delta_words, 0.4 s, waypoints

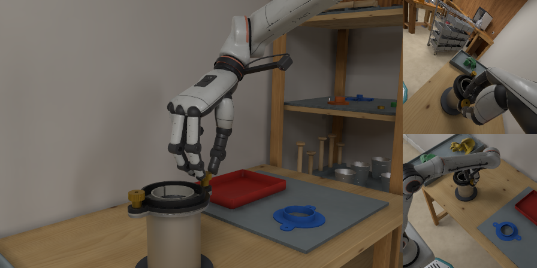R 5 207 765, -2 100 -3, -76 -4 -65, 23, tips 20 42 177, 35 87 179, 8 85 178, -15 61 79, -31 60 72. Base. Camera 404, 0 18 98, 100 0 0

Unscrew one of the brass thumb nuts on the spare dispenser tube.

R up 4 near 1 cw 42 open 12t501496499i499508499m501509500r500497511l501497509 B500500500
